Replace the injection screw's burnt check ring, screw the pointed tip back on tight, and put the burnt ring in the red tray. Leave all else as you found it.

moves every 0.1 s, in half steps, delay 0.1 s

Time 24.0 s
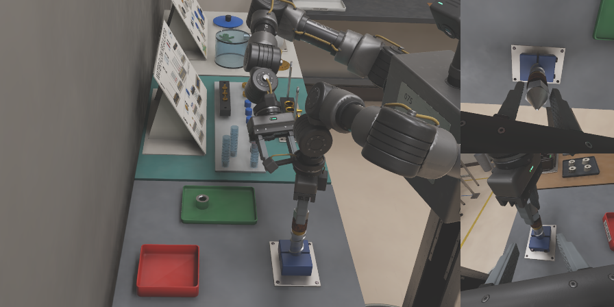C534 R542708546524557422404500471060e534657663 L551722519500600500514500599041e578637466

hold
L500500500500548500500e504488504
L500500500500598500500
L500500500500628500500
L502500500500628500500e507484505
L500500500500628500500
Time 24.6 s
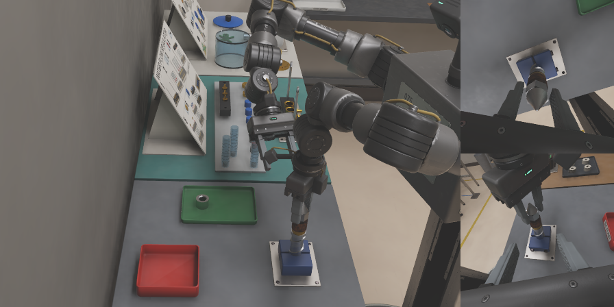C534 R542708546524557422404500471060e534657663 L551723519500600500562500578041e579635467

L500498500500630500500
L500498500500630498500e509480509
L500500500500628498500
L500500500500628500500
L500500500502628500500
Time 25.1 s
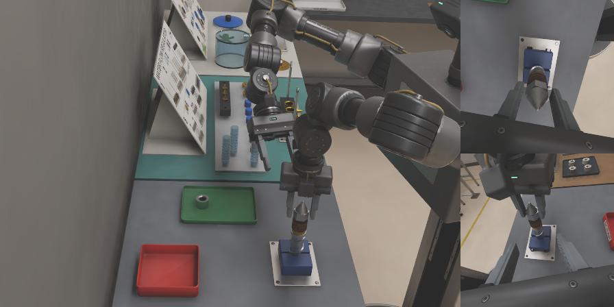C534 R542708546524557422404500471060e534657663 L551722519500600500600500490041e581630469

L502500500502630500500e509482507
L500500500502630500500
L500498500500628502500
L500498500500628500500e509482511
L500500500500628500500
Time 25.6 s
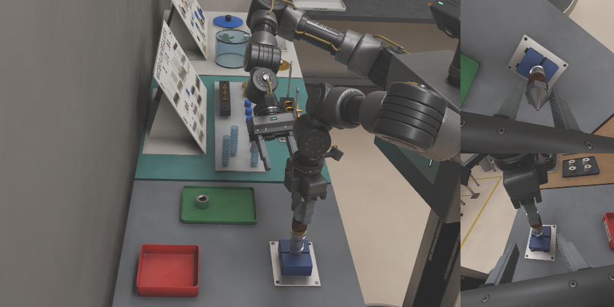C534 R542708546524557422404500471060e534657663 L551723519500600500526500403041e582627471

L500500500500628500500
L500500500502630500500e507484509
L500498500502630500500
L500500500500628500500
L502500500500628500500e509484513
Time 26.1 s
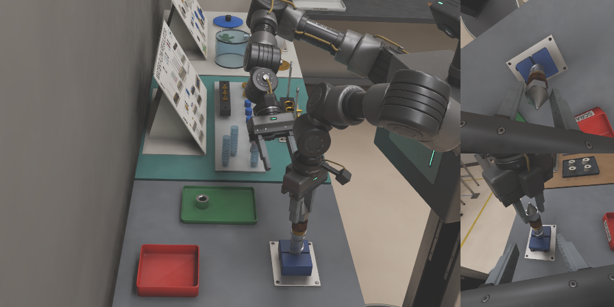C534 R542708546524557422404500471060e534657663 L551722519500600500425500433041e584622474

L502500500500628500500
L500498500502628500500
L500500500502630500500e509482515
L500500498502622500460
L502500500500580500460
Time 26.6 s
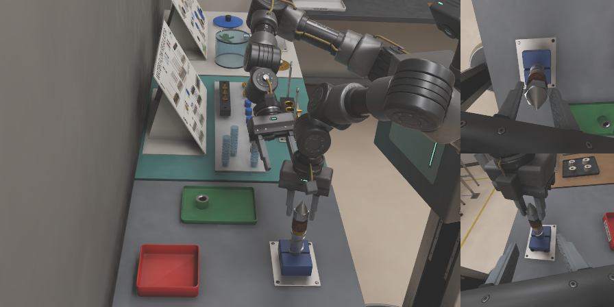C534 R542708546524557422404500471060e534657663 L551722519500600500407500536041e586619477

L500500500500532500463
L500498500500506500500
hold
hold
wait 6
L500496500500458500500
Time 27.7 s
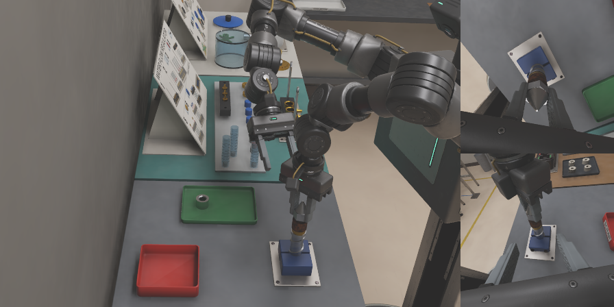C534 R542708546524557422404500471060e534657663 L551723519500600500425500567029e587617479

L500496500500414500500
L500496500498390500500
L500496502498388500500e493510493
L500496502500388500500
L500496502498388500500
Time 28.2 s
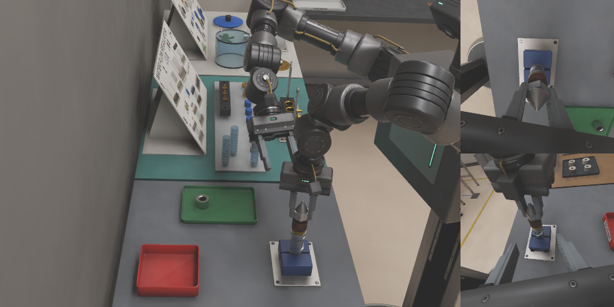C534 R542708546524557422404500471060e534657663 L551723519500600500400500508029e586620476

L500496500498388500500e495508494
L500496500500386500500
L500496500498388498500
L500496500498388498500
L500496500500388500500e495510494
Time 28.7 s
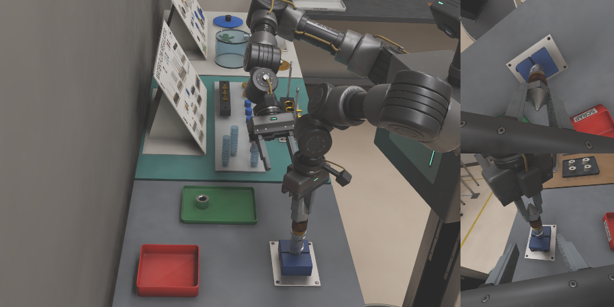C534 R542708546524557422404500471060e534657663 L551722519500600500437500423029e584623473

L500496500500388500500
L500496500500388498500
L500496500500388500500e493512495
L500496500500386500500
L500496500500388498500
